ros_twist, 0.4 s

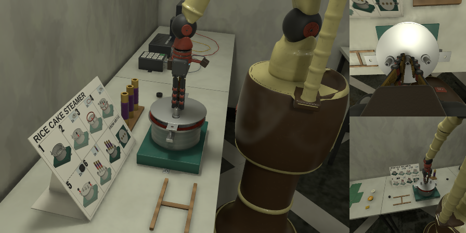R 403 203 200, 0 0 -100, 12 -99 0, 15. Base. Camera 141 1211 760, 22 -83 -51, -95 -30 6

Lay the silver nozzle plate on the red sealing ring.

twist: {linear: {x: 0.006, y: -0.004, z: -0.002}, angular: {x: 0.00, y: 0.00, z: -0.02}}
gripper: {position: 0.000}
cmd_vel: {linear: {x: 0.000, y: 0.000}, angular: {z: 0.000}}
